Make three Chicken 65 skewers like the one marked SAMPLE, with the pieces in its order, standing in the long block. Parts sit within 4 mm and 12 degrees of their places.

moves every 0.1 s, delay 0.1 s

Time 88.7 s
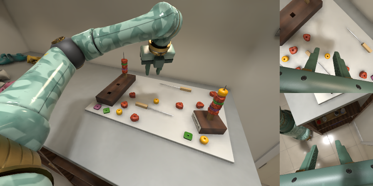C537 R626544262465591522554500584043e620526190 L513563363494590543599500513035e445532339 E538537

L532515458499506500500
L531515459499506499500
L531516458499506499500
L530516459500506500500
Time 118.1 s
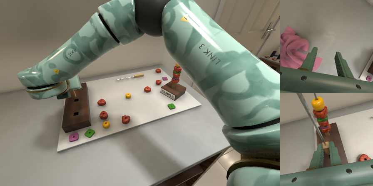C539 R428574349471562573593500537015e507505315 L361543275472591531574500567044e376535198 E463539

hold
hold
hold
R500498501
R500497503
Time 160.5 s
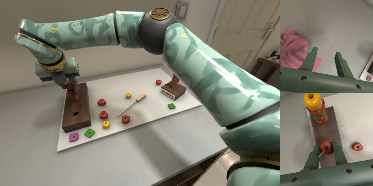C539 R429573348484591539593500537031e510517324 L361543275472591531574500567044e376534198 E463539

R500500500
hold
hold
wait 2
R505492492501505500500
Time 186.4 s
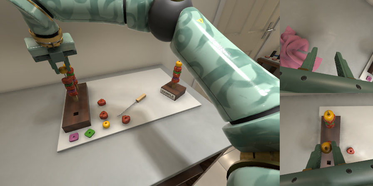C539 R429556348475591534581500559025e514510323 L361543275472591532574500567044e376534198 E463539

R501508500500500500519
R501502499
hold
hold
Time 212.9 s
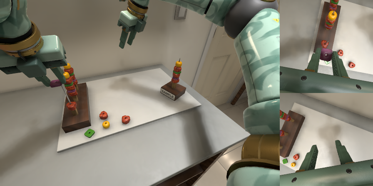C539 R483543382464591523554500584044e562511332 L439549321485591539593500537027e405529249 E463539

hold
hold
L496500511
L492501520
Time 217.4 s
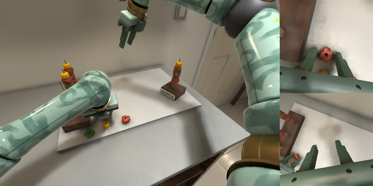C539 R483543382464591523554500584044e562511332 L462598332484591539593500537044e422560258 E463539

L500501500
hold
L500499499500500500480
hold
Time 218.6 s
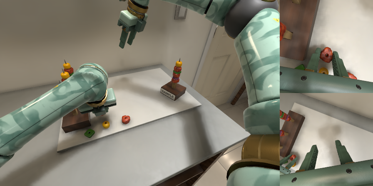C539 R483543382464591523554500584044e562511332 L460590331484590540593500538029e421557258 E463539

L487454493
L485453493
L484454492
L483454492
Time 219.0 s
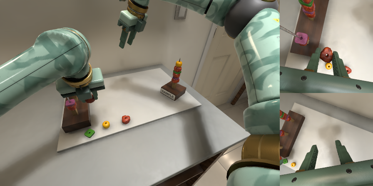C539 R483543382464591523554500584044e562511332 L454570329484590540593500537029e416545257 E463539

L483454492
L481455491500501500500e493474493
L481459491
L479472491
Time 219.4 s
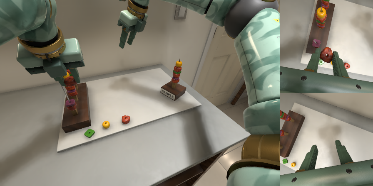C539 R483542382464591523554500584044e562510332 L446550325485590540593500537029e412532254 E463539

L480487491
L487502494
L495511498
L500509500
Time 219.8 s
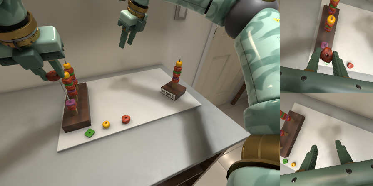C539 R483542382464591523554500584044e562510332 L439547322485590540593500537029e407528250 E463539

hold
hold
hold
L497500507
L493500515
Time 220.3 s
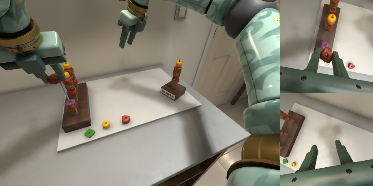C539 R483542382464591523554500584044e562510332 L439548323484590540593500537029e407530250 E463539

L494501514
L496503510
L498505505
L500506501
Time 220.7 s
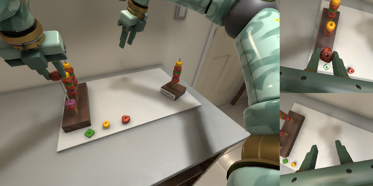C539 R483542382464591523554500584044e562510332 L436550328485591539593500537029e410532252 E463539

L500508500
L500511499
L500516499
L500521500
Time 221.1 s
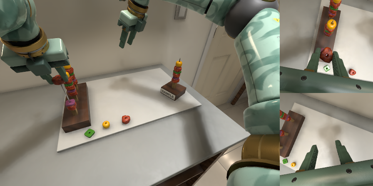C539 R483542382464591523554500584044e562510332 L436554329484590540593500537029e409535253 E463539

L500529500
L500535499
L500531499
L500525499
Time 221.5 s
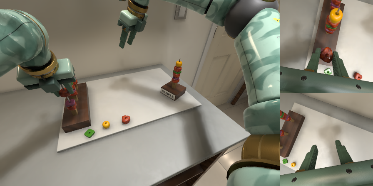C539 R483542382464591523554500584044e562510331 L436568328484590540593500537029e407544252 E463539

L501515500e501514499
L501507500500500500515e502509500
hold
hold
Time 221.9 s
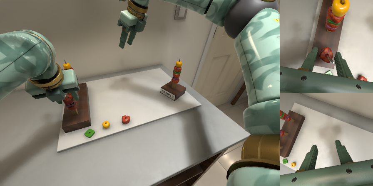C539 R483543382464591523554500584044e562511332 L436574329484591539593500537044e407550251 E463539

hold
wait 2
L502495494500496500500
L505491487500491500500
L509489481500487500500
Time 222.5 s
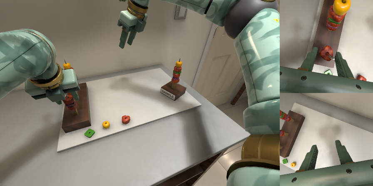C539 R483543382464591523554500584044e562511331 L437573327483591539591500541044e407549251 E463539

L512490478500484500500
L515496478499483500500
L517504480499483499500
L517513485500483499500
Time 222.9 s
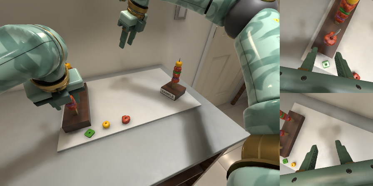C539 R483543382464591523554500584044e562511332 L442570318474590534580500561044e406539251 E463539

L516519489500483500500
L515522491499483500500
L513524492499483500500
L511523494500484500500
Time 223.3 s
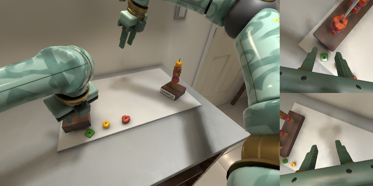C539 R483543382464591523554500584044e562511332 L449579314466590526561500579044e410535254 E463539

L509520495500487499500
L505515497500490499500e507506505
L502511498500493500500
L501506499
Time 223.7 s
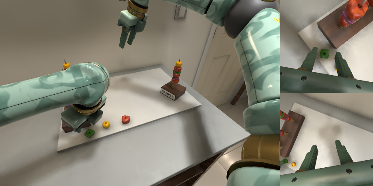C539 R483542382464591523554500584044e562510332 L452587312462591519545500589044e415535257 E463539

hold
hold
hold
L500504500500502500500
L501509500500505500500
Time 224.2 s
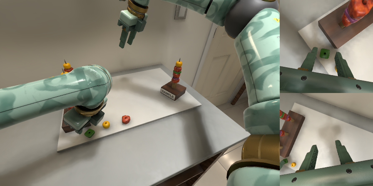C539 R483542382464591523554500584044e562510332 L452588312462591519544500590044e416536257 E463539

L501513500500507500500
L501514499500506500500
L500514499
L500513500500501500500
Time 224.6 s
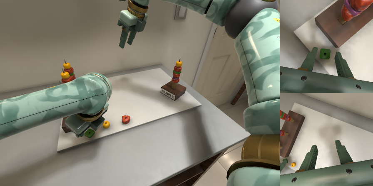C539 R483542382464591523554500584044e562510331 L453593312464591522551500586044e415541257 E463539

L500509500
L500504499
L500502499
hold
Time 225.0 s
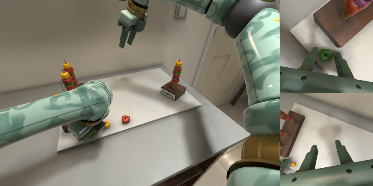C539 R483542382464591523554500584044e562510331 L452597312464591522552500585044e414544256 E463539

hold
L500499499500500500480
hold
hold
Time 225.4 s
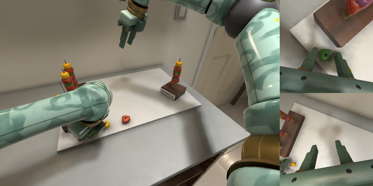C539 R483542382464591523554500584044e562510331 L452598312464591522552500585033e414545256 E463539

hold
L501498500500501500500
L500493500500503500496
L499486501500505500500
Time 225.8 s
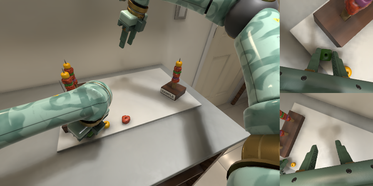C539 R483542382464591523554500584044e562510331 L452597312464591522553500585027e414545256 E463539

L496476502500508500500
L494468504500511500500
L491462506500514500500e490491493
L489459508500515500500
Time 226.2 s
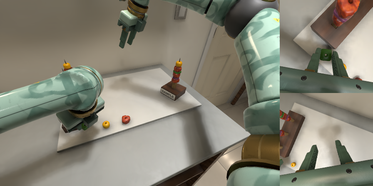C539 R483542382464591523554500584044e562511332 L450586314468591527565500576027e412540255 E463539

L488458509501515500500
L488458509501516500500
L487459509500516501500
L486459509500516501500
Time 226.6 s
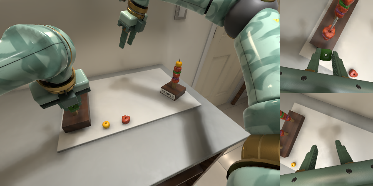C539 R483543382464591523554500584044e562511332 L445568318476591534581500559027e407536252 E463539

L487462509500514500500
L489467508500512500500
L492474506501510500500e501497500
L495483504501507500500e501500501
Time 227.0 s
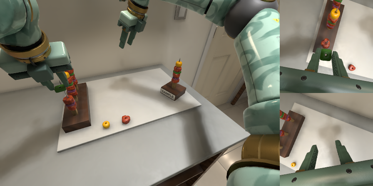C539 R483543382464591523554500584044e562511332 L439552322483591538591500541027e407532250 E463539

L498492501e501500501
L500497500
hold
hold
L497500507
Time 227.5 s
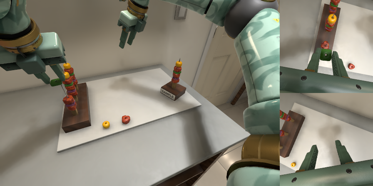C539 R483543382464591523554500584044e562511332 L438549323485591539593500537027e407531251 E463539

L495501515
L495502515
L496503510
L498504505
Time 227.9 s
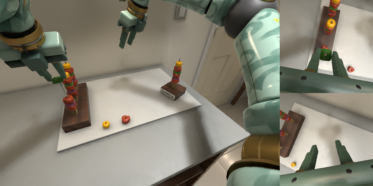C539 R483543382464591523554500584044e562511331 L437550328485591539593500537027e410533253 E463539

L500506501
L501508500
L500511499
L500519499
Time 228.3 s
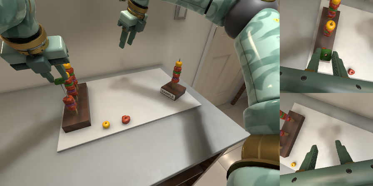C539 R483543382464591523554500584044e562511332 L436553329485591539593500537027e410535253 E463539

L500526500
L500529500
L500528499
L500519499
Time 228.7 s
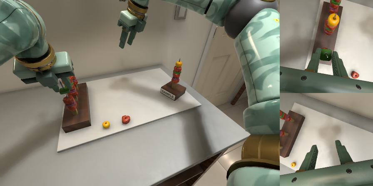C539 R483543382464591523554500584044e562511332 L436563329485591539593500537027e408543253 E463539

L500509500500500500517
hold
hold
L500499499
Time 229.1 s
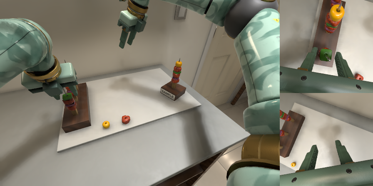C539 R483543382464591523554500584044e562511332 L436569329485591539593500537044e408547252 E463539

hold
hold
hold
L505490492500505500500
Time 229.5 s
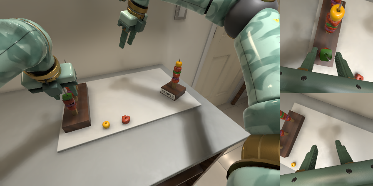C539 R483543382464591523554500584044e562511332 L436569329485591539593500537044e408547252 E463539

L512481485500510500500
L525481482500513500500
L539488484500516500500
L546501491500518501500e514507510
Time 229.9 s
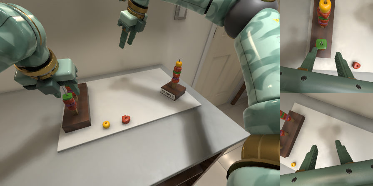C539 R483543382464591523554500584044e562511332 L444563323491590542598500522044e406544251 E463539

L547514498499518500500
L545521504499518500500
L544525506500518500500
L543527506500518500500
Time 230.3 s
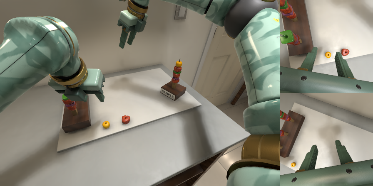C539 R483543382464591523554500584044e562511332 L464569323502591542600500494044e414550256 E463539

L541528507500517500500
L535527507501516500500
L530527505501515499500
L521522503501511499500
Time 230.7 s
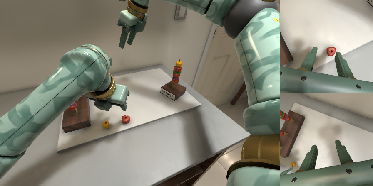C539 R483543382464591523554500584044e562511331 L481581326513591540595500469044e425561259 E463539

L511517501500507500500e510516498
L505509500
hold
hold
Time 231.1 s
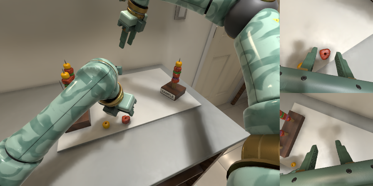C539 R483543382464591523554500584044e562511332 L485587327516591539592500461044e430567259 E463539

hold
L500506499
L500513499
L499516499
L499517498
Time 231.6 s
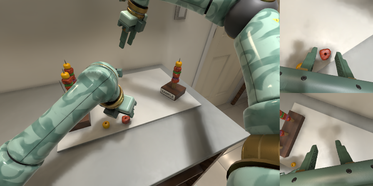C539 R483543382464591523554500584044e562511332 L485590327516591539592500461044e430569259 E463539

L500516499
L501513499
L500509499
L500504500
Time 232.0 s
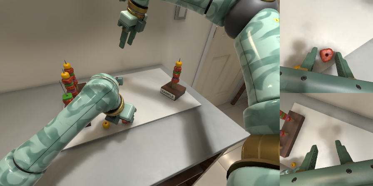C539 R483543382464591523554500584044e562511332 L485597326516591539592500461044e430574257 E463539

L500501500
hold
L500499499501500500480
hold
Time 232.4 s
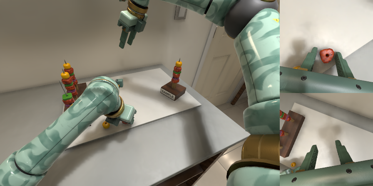C539 R483543382464591523554500584044e562511332 L485599327516591539592500461044e430575256 E463539

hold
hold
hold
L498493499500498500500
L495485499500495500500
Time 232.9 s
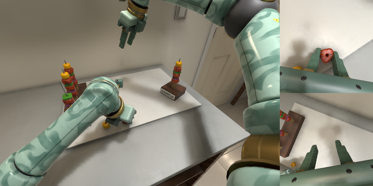C539 R483543382464591523554500584044e562511332 L485598326516590539592500461029e430575256 E463539

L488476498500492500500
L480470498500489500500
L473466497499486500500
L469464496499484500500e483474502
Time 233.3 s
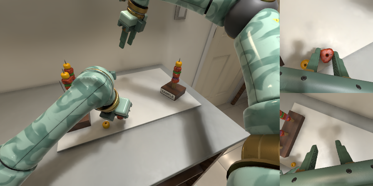C539 R483543382464591523554500584044e562511332 L479589326512590541596500473030e426569257 E463539

L466462496500484500500
L466464497500484500500
L465464497500484500500
L464464496500483500500
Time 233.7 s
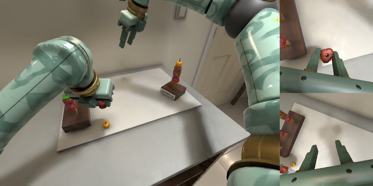C539 R483542382464591523554500584044e562510331 L465573325502590543600500496029e418556257 E463539

L465466496499484500500
L464466496499484500500
L467468496500485500500
L471472496500487501500
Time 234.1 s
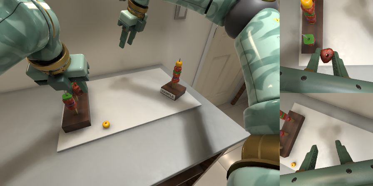C539 R483542382464591523554500584044e562510331 L449558323492591541598499521029e410540254 E463539

L478479497500490501500
L486486498500494500500
L493493499500497500500
L498498499
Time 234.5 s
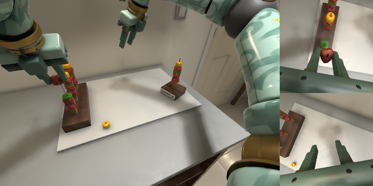C539 R483542382464591523554500584044e562510332 L439549322485591539593500536029e407531251 E463539

hold
hold
L497500508
L494500516
